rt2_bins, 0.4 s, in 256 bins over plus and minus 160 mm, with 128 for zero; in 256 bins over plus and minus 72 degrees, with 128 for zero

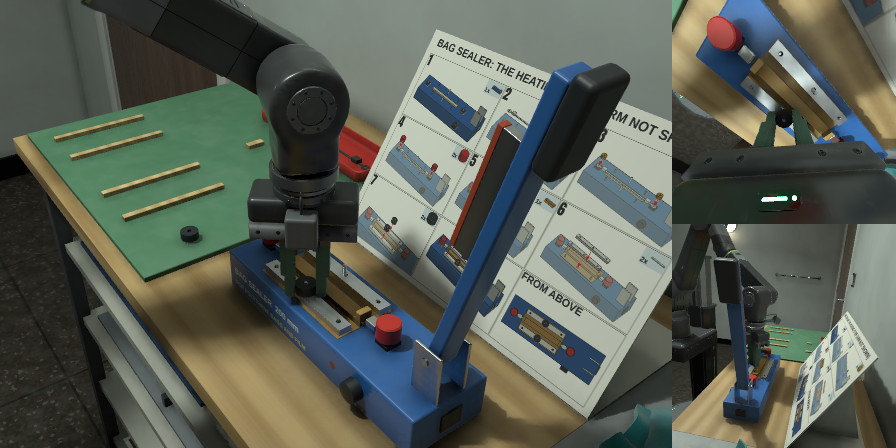R 273 505 77, 0 0 -100, 58 82 0, 23. Base. Camera 816 198 571, -70 45 -55, 53 85 1

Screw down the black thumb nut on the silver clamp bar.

0 128 128 128 128 128 115 254 128 128 128
